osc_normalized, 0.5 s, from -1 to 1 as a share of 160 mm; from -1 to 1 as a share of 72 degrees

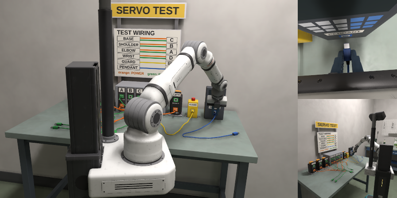R 551 561 61, 11 39 -91, 96 -28 0, 16. Base. Camera -16 -860 557, 11 96 -27, 99 -10 2

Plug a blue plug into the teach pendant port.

[0.026, 0.097, 0.003, 0.000, 0.000, 0.000, 1.00, 0.000, 0.000, 0.000]
